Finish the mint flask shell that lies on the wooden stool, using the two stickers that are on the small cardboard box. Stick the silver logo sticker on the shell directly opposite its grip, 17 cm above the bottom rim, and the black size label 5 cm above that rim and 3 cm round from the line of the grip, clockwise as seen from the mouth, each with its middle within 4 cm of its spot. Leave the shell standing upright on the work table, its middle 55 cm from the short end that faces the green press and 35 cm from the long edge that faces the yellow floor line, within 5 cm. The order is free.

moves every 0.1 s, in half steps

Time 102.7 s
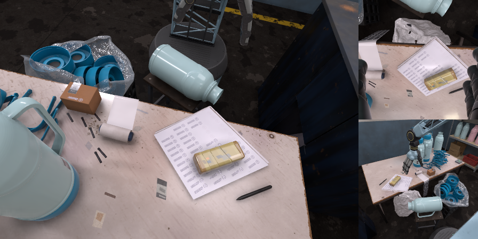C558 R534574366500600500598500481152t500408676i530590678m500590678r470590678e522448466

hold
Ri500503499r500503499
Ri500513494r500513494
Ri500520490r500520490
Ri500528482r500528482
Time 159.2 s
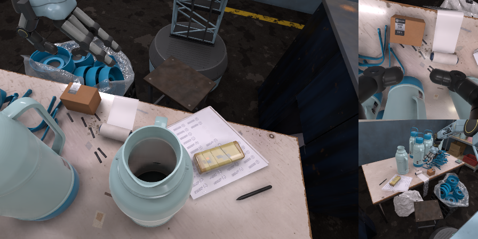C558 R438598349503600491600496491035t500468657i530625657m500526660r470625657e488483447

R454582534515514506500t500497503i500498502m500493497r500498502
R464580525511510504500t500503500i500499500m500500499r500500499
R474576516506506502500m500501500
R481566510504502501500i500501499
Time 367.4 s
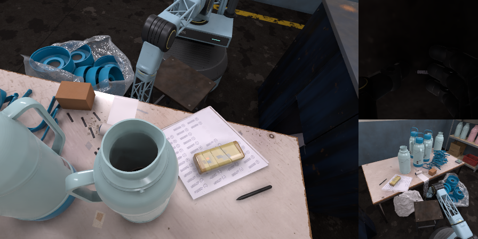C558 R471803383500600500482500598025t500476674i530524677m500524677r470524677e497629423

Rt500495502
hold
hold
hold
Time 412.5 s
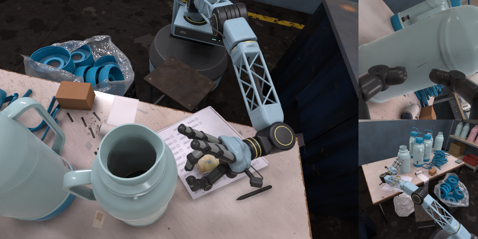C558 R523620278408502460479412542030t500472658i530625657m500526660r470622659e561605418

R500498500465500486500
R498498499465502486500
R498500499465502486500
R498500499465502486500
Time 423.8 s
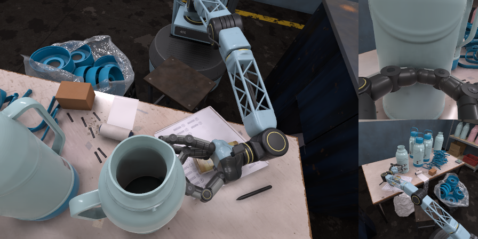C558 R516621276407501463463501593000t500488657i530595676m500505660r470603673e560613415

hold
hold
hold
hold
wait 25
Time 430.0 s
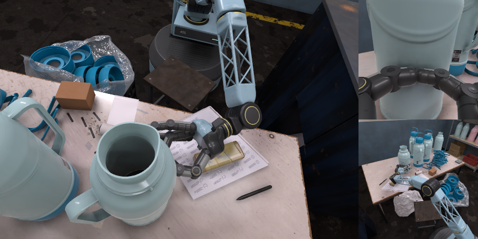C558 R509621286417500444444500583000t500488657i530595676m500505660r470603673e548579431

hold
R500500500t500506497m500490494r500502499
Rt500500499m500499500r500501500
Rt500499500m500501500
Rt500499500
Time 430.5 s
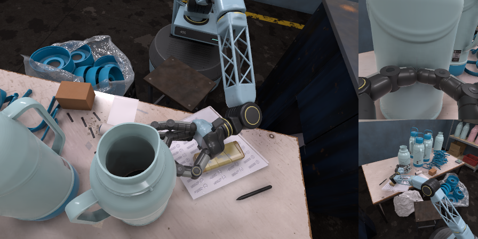C558 R509621286417500445445500583000t500486657i530595676m500506660r470603673e548579431

Rt500499500r500499500
Rt500499500i500502499m500501500r500500501
Rt500495500i500505497m500506499r500502499
Rt500489501i500516492m500513499r500512492
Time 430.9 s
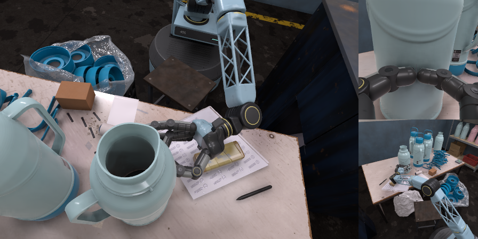C558 R509621286417500445445500583002t500484657i530597675m500510660r470603674e548579431

Rt500485501i500517491m500515500r500514490
Rt500481500i500520487m500514501r500511492
Rt500482500i500514489r500512491
Rt500486500i500511491r500510491
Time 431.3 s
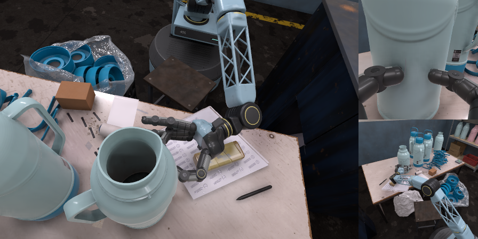C558 R509621286417500445445500583036t500465657i530619661m500525660r470615665e548579431

Rt500498501i500507494
Rt500505501r500509492
Rr500507494
Rt500506500
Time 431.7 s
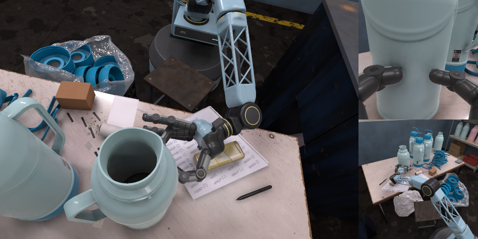C558 R509621286417500445445500583036t500466658i530624657m500526660r470621661e548579431

Rt500505500r500505496
Rr500502498
hold
Rt500502499
Rt500501499
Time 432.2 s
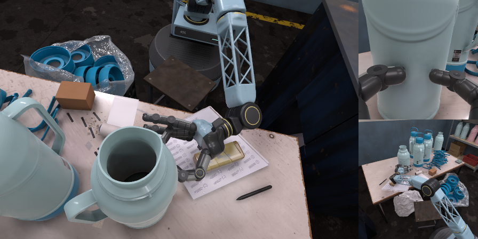C558 R509621286417500445445500583031t500471658i530624657m500526660r470624657e548579431

hold
hold
Rt500499500
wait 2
R503500503t500499500
R508500507
R515498512
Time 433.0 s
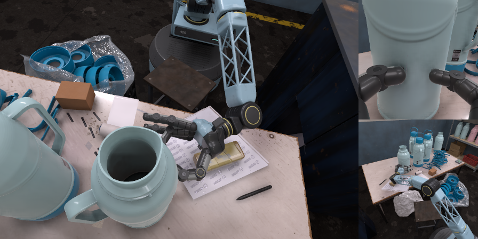C558 R510621287417500445445500583032t500470658i530624657m500526660r470624657e548579431

R518500514
R519500516
R519500516
R518498516t500501500
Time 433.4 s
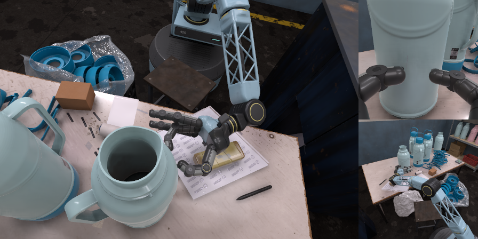C558 R514621290417500444444500583032t500470658i530624657m500526660r470624657e550576433

R515500512t500502500
R508500507
Rt500502500
R500500500
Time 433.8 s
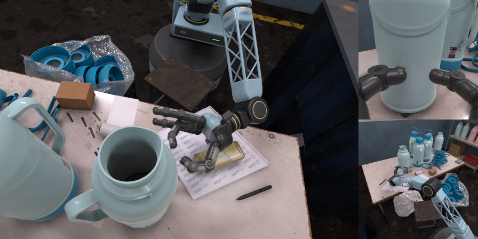C558 R516621292417500445445500583030t500472658i530624657m500526660r470624657e550575434

hold
R504500501
R513496510
R529492520
R544482530501498498500
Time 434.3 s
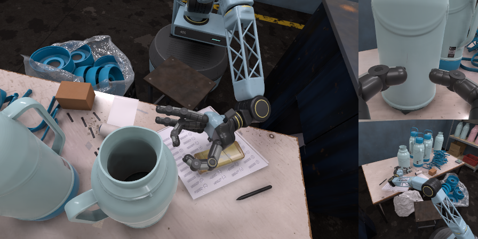C558 R519620294417500444444500583030t500472658i530624657m500526660r470624657e552573435

R553474540503496497500
R551456546507492494500
R541448542508488490500
R523460529506492491500
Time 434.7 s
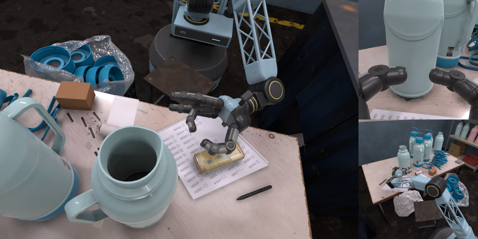C558 R529612302420505440439499580030t500472658i530624657m500526660r470624657e553561445

hold
Ri500501500
hold
hold
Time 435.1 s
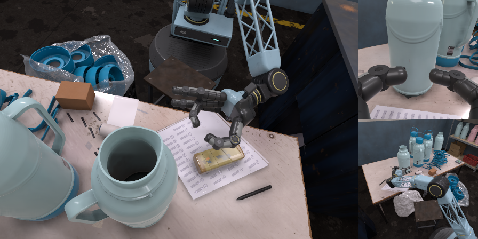C558 R530611304421507439439500579030t500472658i530625657m500526660r470624657e552559447

hold
R512472518505492493500t500496500m500503500
R526444536511484489500t500493500m500507500
R533424547511482487500t500490502m500510502
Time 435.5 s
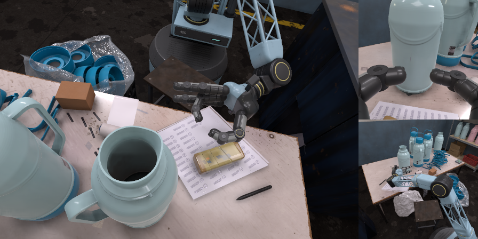C558 R533605307425512435434500575035t500470658i530625657m500528660r470624657e551553454

R529442540512484485500t500489507m500512507
R523446533510486487500t500489512m500510511
R521454528508488490500t500487516m500512515
R515468521507490492500t500488512m500510511
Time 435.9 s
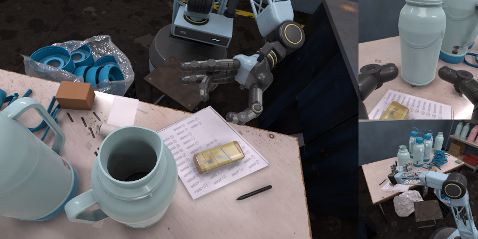C558 R539594314434522428427500568063t500456669i530625657m500542672r470624657e549543468

R510474517507492494500t500488507m500511506
R507484509t500489502m500511502
Rt500489500m500512501
Rt500488499m500512500
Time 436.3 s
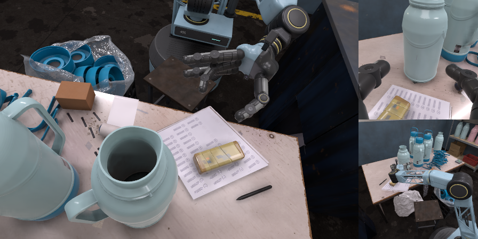C558 R541591317437526427424500565087t500443676i530625657m500554678r470624657e548540472

Rt500488499m500512500
Rt500489500m500511500
Rt500492500
hold
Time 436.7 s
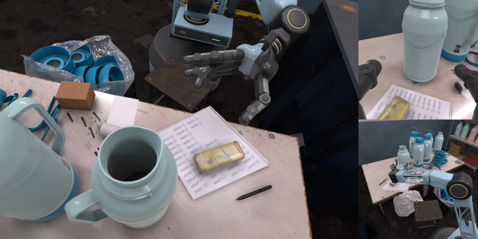C558 R541591317437526427424500565116t500429676i530625657m500569678r470624657e548540472

hold
hold
hold
hold
